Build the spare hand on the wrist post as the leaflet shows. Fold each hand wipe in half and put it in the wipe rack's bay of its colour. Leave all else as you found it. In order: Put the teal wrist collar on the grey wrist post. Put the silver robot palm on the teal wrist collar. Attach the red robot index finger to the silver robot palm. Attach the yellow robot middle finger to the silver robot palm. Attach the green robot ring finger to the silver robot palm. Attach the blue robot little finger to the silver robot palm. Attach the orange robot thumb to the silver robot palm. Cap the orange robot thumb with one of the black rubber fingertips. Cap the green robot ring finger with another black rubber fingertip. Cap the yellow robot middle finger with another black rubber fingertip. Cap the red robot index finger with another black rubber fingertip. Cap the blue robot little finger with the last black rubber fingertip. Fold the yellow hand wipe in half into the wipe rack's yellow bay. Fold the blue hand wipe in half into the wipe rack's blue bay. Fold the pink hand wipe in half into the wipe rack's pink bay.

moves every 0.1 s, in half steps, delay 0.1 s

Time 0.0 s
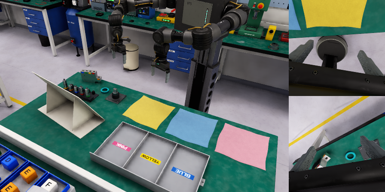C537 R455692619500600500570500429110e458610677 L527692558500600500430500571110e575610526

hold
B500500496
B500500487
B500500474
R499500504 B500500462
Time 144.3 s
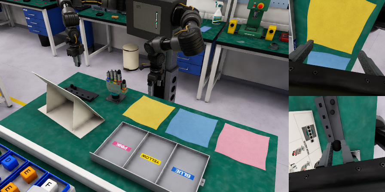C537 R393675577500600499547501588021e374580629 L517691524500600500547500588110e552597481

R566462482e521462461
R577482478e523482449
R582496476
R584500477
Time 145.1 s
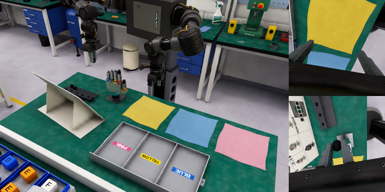C537 R425667568499600500547500588021e386575605 L517691524500600500547500588110e552597481

R582498476e549492434
R583498479e555492435
R583500479e556496437
R581504480
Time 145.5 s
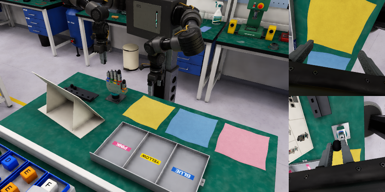C537 R442667563499600500547500588021e397573592 L517692523500600500547500588110e552597481

R566516482
R547532486
R524536492
R509530498
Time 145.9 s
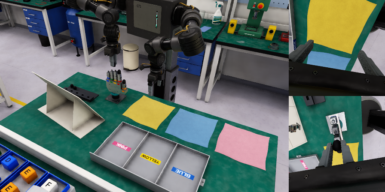C537 R455671560499600500547500588021e405578583 L517692523500600500547500588110e552597481

R502516500
R500506502
R500500502502502500500
hold
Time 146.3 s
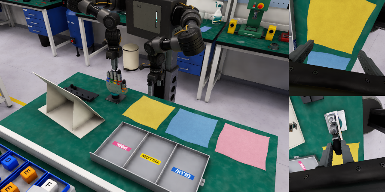C537 R455675560500600500547500588021e405580582 L517691524500600500547500588110e552597481

R500500500500500500500
hold
hold
hold
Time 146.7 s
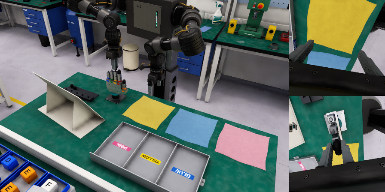C537 R455675560500600500547500588021e405580582 L517692523500600500547500588110e552597481

R498500498
R499502494
R499504496
R500506498
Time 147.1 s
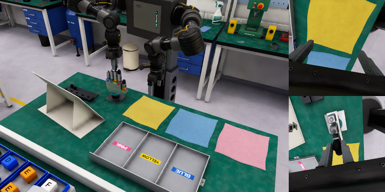C537 R455675559500600500547500588021e405581582 L517691524500600500547500588110e552597481

R500508500
R500508500
R500508500
R500508500
